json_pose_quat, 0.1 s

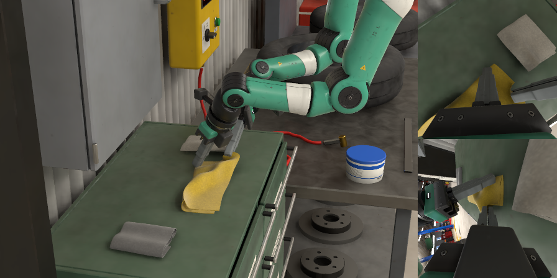R 338 88 980, 37 75 -54, -19 -51 -84, 2. L 413 92 963, 34 -37 -87, -74 -67 0, 0. Base. Camera 463 1582 1693, -5 -91 -41, -100 6 -2
{"right": {"position": [0.338, 0.088, 0.980], "rotation": [0.462, -0.861, 0.173, -0.122], "gripper": 0.002}, "left": {"position": [0.413, 0.092, 0.963], "rotation": [0.106, 0.883, -0.391, 0.237], "gripper": 0.000}, "base": [0.000, 0.000, 0.000]}

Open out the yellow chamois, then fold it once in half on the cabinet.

{"right": {"position": [0.337, 0.088, 0.974], "rotation": [0.446, -0.874, 0.119, -0.148]}, "left": {"position": [0.413, 0.092, 0.961], "rotation": [0.105, 0.883, -0.391, 0.236]}}
